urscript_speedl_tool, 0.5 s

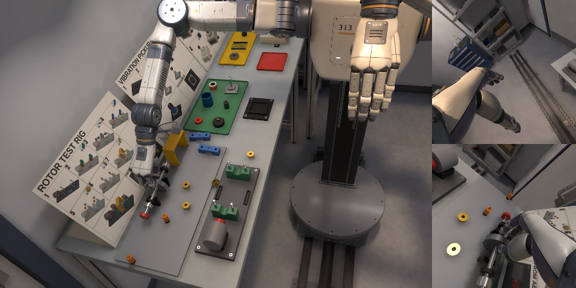R -339 867 673, 0 100 0, -31 0 -95, 8, tips 14 35 124, 24 57 125, 1 57 125, -10 41 57, -22 42 51. L 198 462 523, 0 100 0, 30 0 95, 96, tips 15 12 123, 21 -106 124, 4 -106 125, -13 -107 122, -28 -104 102. Base. Camera 948, -12 73 68, 99 16 0

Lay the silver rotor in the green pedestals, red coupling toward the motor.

speedl(in_tool([0.198, -0.034, -0.068, -0.02, 0.01, 0.00]), a=5) # right
rq_move(255) # right
set_thumb([0.001, 0.002, 0.000]) # right
set_index([0.000, 0.000, 0.000]) # right
set_middle([-0.002, -0.001, 0.001]) # right
set_ring([-0.002, 0.003, -0.002]) # right
set_little([0.000, 0.000, 0.000]) # right
speedl(in_tool([0.000, 0.000, 0.000, 0.00, 0.00, 0.00]), a=5) # left
rq_move(0) # left
set_thumb([0.000, 0.000, 0.000]) # left
set_index([0.000, 0.000, 0.000]) # left
set_middle([0.000, 0.000, 0.000]) # left
set_ring([0.000, 0.000, 0.000]) # left
set_little([0.000, 0.000, 0.000]) # left
set_base([0.000, 0.000, 0.000])
